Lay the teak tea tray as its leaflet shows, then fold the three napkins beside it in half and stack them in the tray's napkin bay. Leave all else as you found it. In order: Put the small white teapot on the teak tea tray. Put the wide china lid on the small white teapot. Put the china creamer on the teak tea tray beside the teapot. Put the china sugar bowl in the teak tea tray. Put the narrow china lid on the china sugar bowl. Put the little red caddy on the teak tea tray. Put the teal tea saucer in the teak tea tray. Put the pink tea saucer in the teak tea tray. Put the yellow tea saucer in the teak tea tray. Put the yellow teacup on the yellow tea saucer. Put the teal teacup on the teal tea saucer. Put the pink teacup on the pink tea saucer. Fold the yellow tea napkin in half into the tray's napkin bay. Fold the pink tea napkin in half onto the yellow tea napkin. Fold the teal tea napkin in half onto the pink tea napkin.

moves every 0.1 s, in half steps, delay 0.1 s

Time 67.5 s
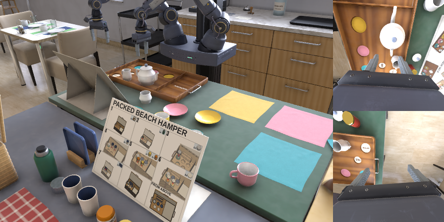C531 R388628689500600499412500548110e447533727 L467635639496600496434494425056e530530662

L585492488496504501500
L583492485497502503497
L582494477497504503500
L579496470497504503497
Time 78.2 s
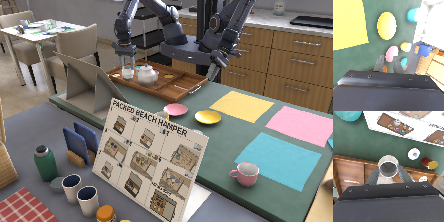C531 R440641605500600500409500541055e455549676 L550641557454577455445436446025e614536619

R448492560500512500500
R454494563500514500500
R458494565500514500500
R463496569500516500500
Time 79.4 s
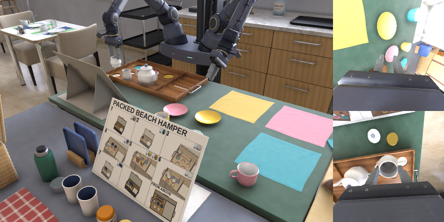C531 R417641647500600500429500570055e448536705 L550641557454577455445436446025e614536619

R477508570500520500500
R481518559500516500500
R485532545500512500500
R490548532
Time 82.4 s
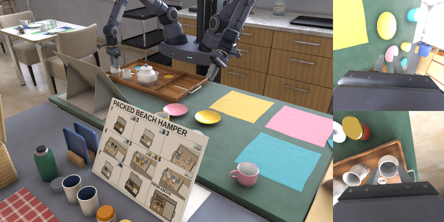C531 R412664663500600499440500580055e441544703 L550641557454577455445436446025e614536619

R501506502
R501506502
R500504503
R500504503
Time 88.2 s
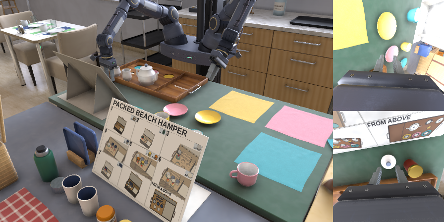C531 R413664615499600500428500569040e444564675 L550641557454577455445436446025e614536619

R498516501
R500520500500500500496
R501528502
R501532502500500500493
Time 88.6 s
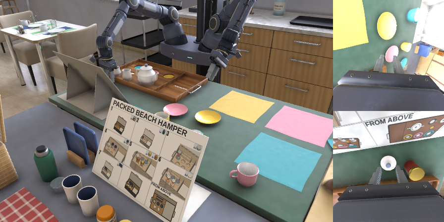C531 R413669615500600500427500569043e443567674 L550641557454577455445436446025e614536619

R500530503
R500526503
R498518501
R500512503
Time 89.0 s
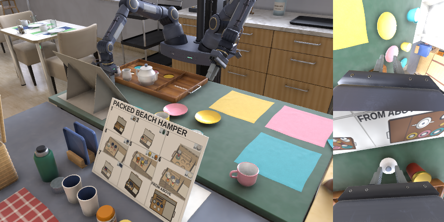C531 R412674615500600500427500569036e442571673 L550641557454577455445436446025e614536619

R500506503
R500502503500500500503
hold
hold
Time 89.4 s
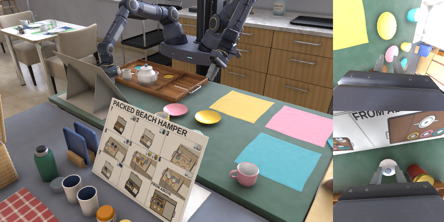C531 R412675615500600500427500569036e442572672 L550641557454577455445436446025e614536619

hold
R501498502500500500503
R501498502500500500503
R501498502500500500503
R500498503500500500496
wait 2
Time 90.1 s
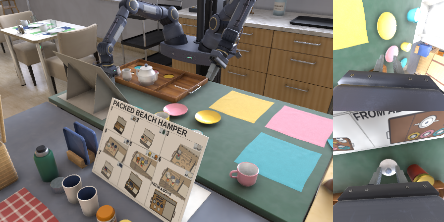C531 R412675615500600500427500569039e442572672 L550641557454577455445436446025e614536619

R500500503499500498506
hold
hold
R501498502
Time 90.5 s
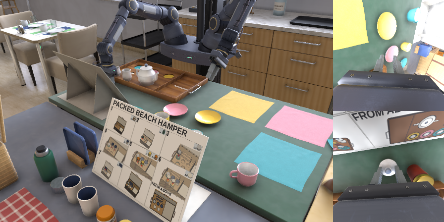C531 R412675615501600500427501569035e442572673 L550641557454577455445436446025e614536619

hold
hold
R501498502500500500465
hold
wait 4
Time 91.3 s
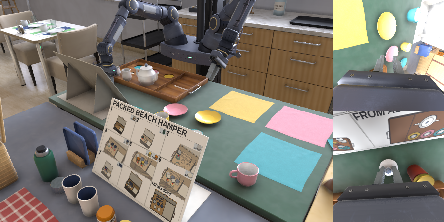C531 R412675615501600500427501569016e442572673 L550641557454577455445436446025e614536619

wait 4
R501488504
R501474504
R502458506
R503448507
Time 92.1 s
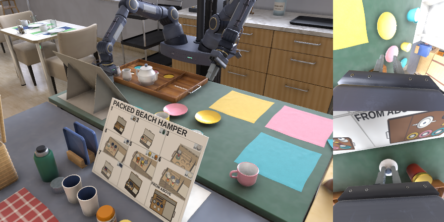C531 R413671616501600500427501569016e443569674 L550641557454577455445436446025e614536619

R502432509
R502422509
R503420513
R502426519
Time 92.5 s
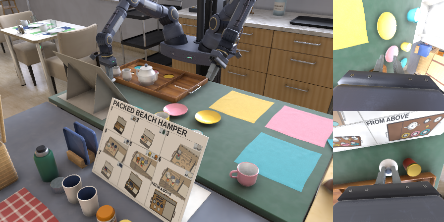C531 R413656617501600500427501569016e445559678 L550641557454577455445436446025e614536619

R501440530500502500500
R500452544500504500500
R498472561500506500500
R498486574503508500500e495464551
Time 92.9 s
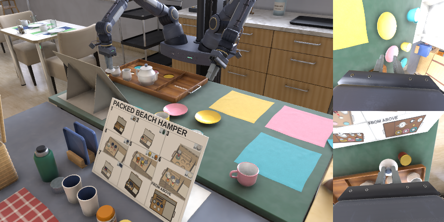C531 R413647623500600499429501570016e446549686 L550641557454577455445436446025e614536619

R497492582503510500500e496464555
R497494582500510500500
R497496585500510500500
R497498585500510500500
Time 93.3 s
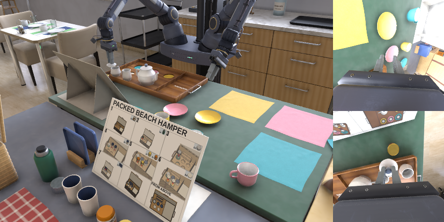C531 R412646642500600500434500575016e446542697 L550641557454577455445436446025e614536619

R495496586500510500500
R495498583500508500500
R498510574500508500500
R499524560500506500500
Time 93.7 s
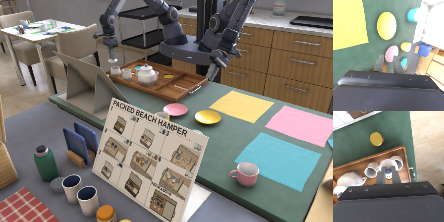C531 R412645657500600500439500579016e447537707 L550641557454577455445436446025e614536619

R501536536
R501542517
R502540506
R503532503
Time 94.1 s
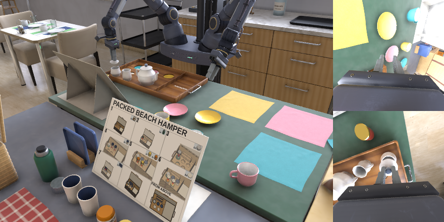C531 R412654663500600500440500580016e444539707 L550641557454577455445436446025e614536619

R503516503500502500500
hold
R501498502
hold
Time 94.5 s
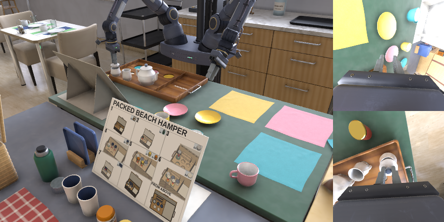C531 R412657663500600500441500581016e443540706 L550641557454577455445436446025e614536619

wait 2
R501500502
R500504500
R500506500
R500506500
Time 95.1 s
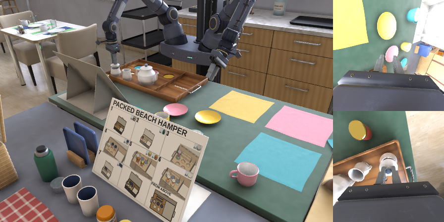C531 R412658663500600500441500581016e443541705 L550641557454577455445436446025e614536619

R501504502
R501504502
R501506502
R501506502
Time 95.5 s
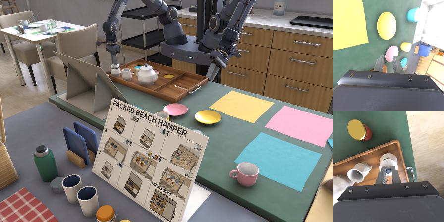C531 R412659663500600500441500581016e443541705 L550641557454577455445436446025e614536619

R501506502
R501506502
R500506503
R500506503
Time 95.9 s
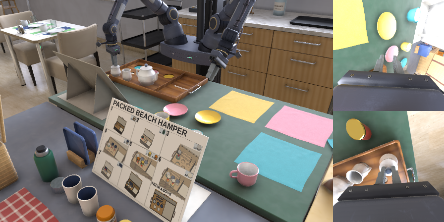C531 R412660663500600500441500581016e442542704 L550641557454577455445436446025e614536619

R501506502
R501506502
R501506502
R501498502
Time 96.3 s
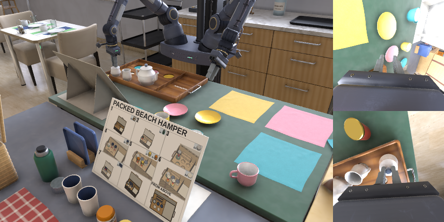C531 R412661663500600500441500581016e442543704 L550641557454577455445436446025e614536619

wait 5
R500498503500500500514
R500500503500500500509
hold
hold
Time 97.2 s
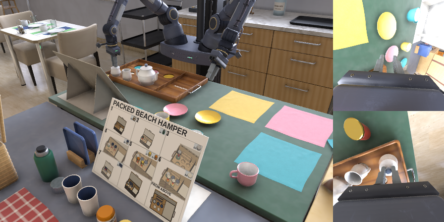C531 R412661663500600500441500581028e442543704 L550641557454577455445436446025e614536619

R501500502500500500514
hold
hold
hold
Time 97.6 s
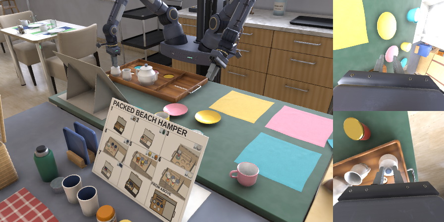C531 R412662663500600500441500581035e442543704 L550641557454577455445436446025e614536619

hold
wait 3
R500488500
R500476500500500500505
R501462502
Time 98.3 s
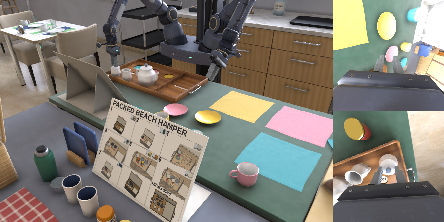C531 R412659663500600500441500581036e442542704 L550641557454577455445436446025e614536619

R501452502
R499446493
R493448482500498500506
R488462466500494500500
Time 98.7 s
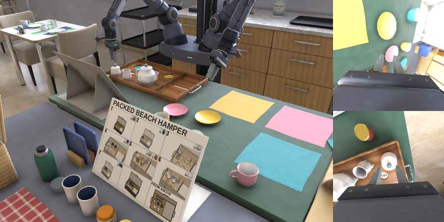C531 R411648660500600500440500580047e446537707 L550641557454577455445436446025e614536619

R483476450500490500507
R478490438500486500500
R476496432500486500507
R476500432498488501500
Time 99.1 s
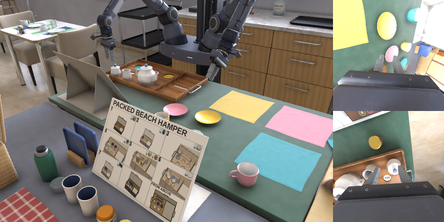C531 R406646647500600500433500574061e444542701 L550641557454577455445436446025e614536619

R476500432498488501504
R480508437498488501500
R482520445500490500500
R488532466
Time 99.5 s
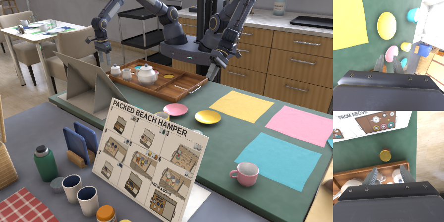C531 R402649635500600500428500569065e441550692 L550641557454577455445436446025e614536619

R493538482
R498536494
R500526497
R500514500
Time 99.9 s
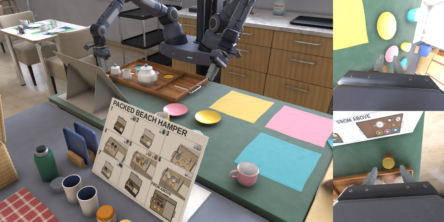C531 R402656633500600500428500569065e439556688 L550641557454577455445436446025e614536619

hold
hold
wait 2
R501506502
R501512502
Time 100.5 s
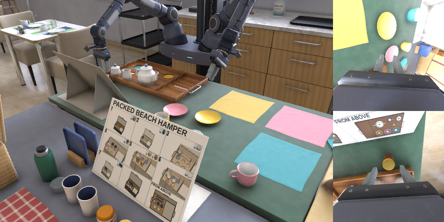C531 R401656633500600500428500569065e439556688 L550641557454577455445436446025e614536619

R500522503
R500526503500498500503
R501536504
R501540504
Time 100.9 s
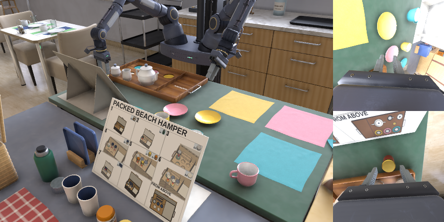C531 R401661633500600500427500568065e438559686 L550641557454577455445436446025e614536619

R500538503500500500495
R501532502
R501524502
R501516502498500501505
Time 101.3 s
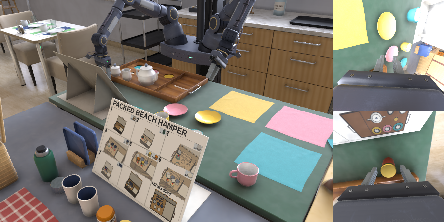C531 R401669633500600500427500568068e437563685 L550641557454577455445436446025e614536619

R500506503
hold
hold
hold
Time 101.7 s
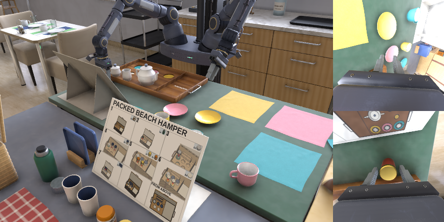C531 R401671633500600500427500568063e437564685 L550641557454577455445436446025e614536619

hold
R501500502
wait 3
R501498502500500500460
R501498502500500500460
R500498500500500500460
R501498502500500500460
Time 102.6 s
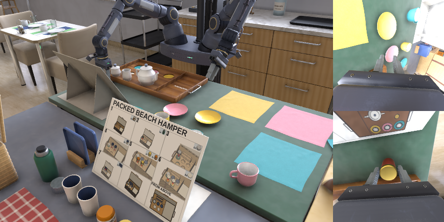C531 R401671633500600500427500568044e437564684 L550641557454577455445436446025e614536619

R501498502500500500490
R500498503500500500490
R500498503500500500490
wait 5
R501488502
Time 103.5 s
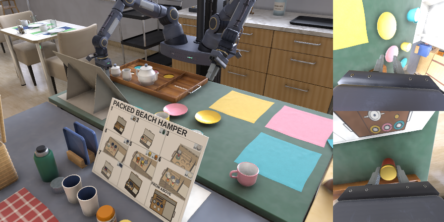C531 R401671633500600500427500568044e437564684 L550641557454577455445436446025e614536619

R501474502
R501458502
R503448503
R503432503
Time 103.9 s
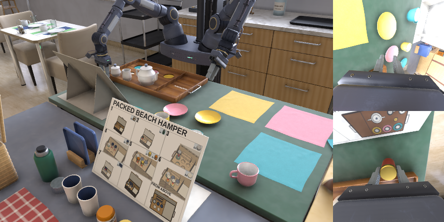C531 R402662633499600500427500568044e438559686 L550641557454577455445436446025e614536619

R504422505
R505420506
R509426511
R515438519
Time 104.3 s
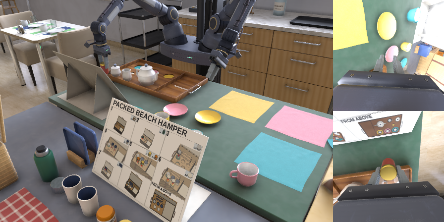C531 R403646634499600500427500568044e442550691 L550641557454577455445436446025e614536619

R525450528
R538468541
R546482550
R552492558
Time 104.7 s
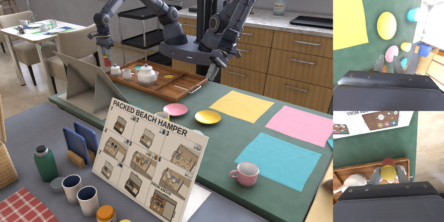C531 R411640643499600500427500568044e446541698 L550641557454577455445436446025e614536619

R555496561499502498500e519462549
R556498563e518466547
R557500564
R558498562502500499500
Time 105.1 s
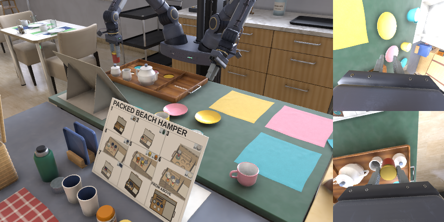C531 R423640656500600499428500569044e451532708 L550641557454577455445436446025e614536619

R556500560
R551506557
R547514552
R536530541
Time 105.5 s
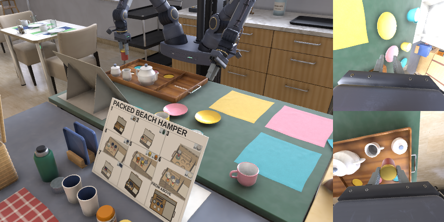C531 R432642665500600500427500569044e456528715 L550641557454577455445436446025e614536619

R527546530
R514562517
R508572509
R502568506
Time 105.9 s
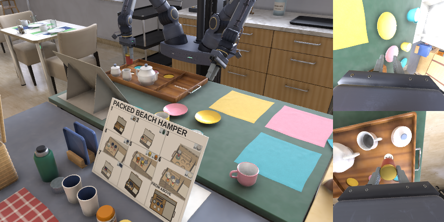C531 R435656669500600500427500569044e453531711 L550641557454577455445436446025e613536619

R501558504
R500542503
R501530502
R501514502
